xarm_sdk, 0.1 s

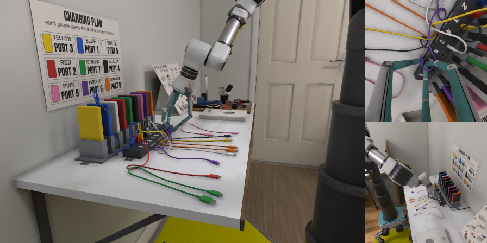R 538 -252 44, 40 0 -92, 92 0 40, 11, tips 0 -26 200, 5 1 201, -4 0 201. Base. Camera 214 562 286, 30 -92 -25, -95 -30 -2
arm.set_servo_cartesian([538.2, -252.2, 44.3, 156.2, -0.1, 90.1])
arm.set_gripper_position(53)
arm.move_thumb(0.0, -26.1, 199.6)
arm.move_index(5.1, 0.9, 200.7)
arm.move_middle(-4.1, 0.3, 201.0)
base.move(0.0, 0.0, 0.0)

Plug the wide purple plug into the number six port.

arm.set_servo_cartesian([532.9, -252.0, 46.9, 156.2, -0.1, 90.1])
arm.set_gripper_position(80)
arm.move_thumb(0.0, -9.1, 194.6)
arm.move_index(-16.9, -10.1, 189.7)
arm.move_middle(18.9, -10.7, 189.0)
base.move(-0.1, 0.0, 0.0)
